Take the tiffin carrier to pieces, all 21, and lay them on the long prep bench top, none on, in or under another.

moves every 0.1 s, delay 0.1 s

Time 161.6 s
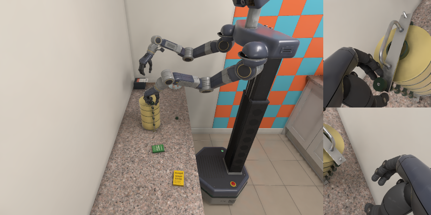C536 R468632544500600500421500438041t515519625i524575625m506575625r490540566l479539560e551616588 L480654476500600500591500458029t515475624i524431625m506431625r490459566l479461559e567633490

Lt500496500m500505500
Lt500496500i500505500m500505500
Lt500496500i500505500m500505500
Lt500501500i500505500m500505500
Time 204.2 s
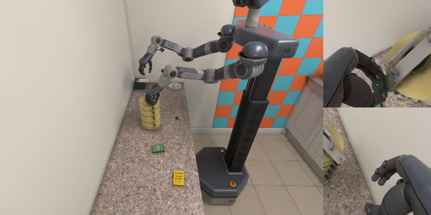C536 R468632544500600500421500438041t515519625i524575625m506575625r490540566l479539560e551616588 L481654476500600500597500524016t515469624i524440625m506436626r491460559l479460553e579624504

L502500499500481500500t501487496m500510496
L502500499500481499500r499499498l500499499
L502500499500481499500r499499499l500499499e496493502
L502500499500481500500m499510496e495493502
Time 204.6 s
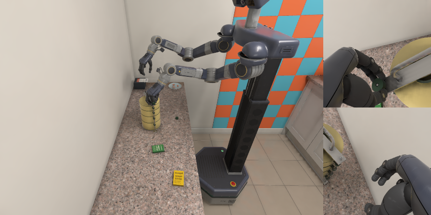C536 R468632544500600500421500438041t515519625i524575625m506575625r490540566l479539560e551616588 L481654476499600500586500552016t515469624i524440625m507436626r490459557l479459552e579622505

L503500499500481500500
L503500499500481499500r500498499
L503500499501480499500
L502500499501480499500
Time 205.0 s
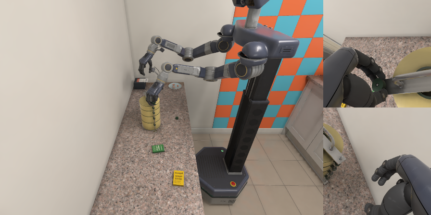C536 R468632544500600500421500438041t515519625i524575625m506575625r490540566l479539560e551616588 L481654476499600500567501574016t515469624i524440625m506436626r490457556l478459551e576621505

L502500500500481499500
L503500500500481499500
L503500499501481499500
L503500499501481499500
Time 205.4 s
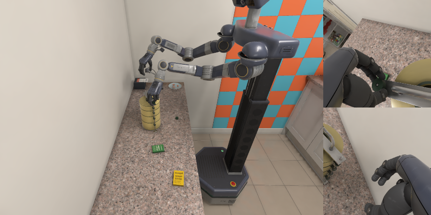C536 R468632544500600500421500438041t515519625i524575625m506575625r490540566l479539560e551616588 L481654476499600500542501591016t516469624i524440625m506436626r490457556l478459551e570617504

L503500500501482500500e484487497
L503499500501489500500
hold
hold
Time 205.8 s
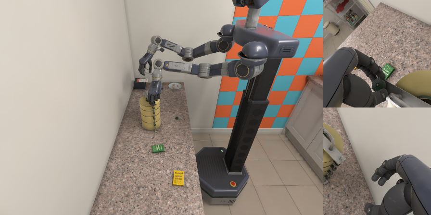C536 R468632544500600500421500438041t515519625i524575625m506575625r490540566l479539560e551616588 L481654476499600500523500597016t516469624i524440625m506436626r490457556l478459551e567614503

L503500500500500499500t501491498i498505498m500508497
Lt500497499i499502499m500503499
Lt500501500i500499500m500499500
Lt500502500i501498500m500498500
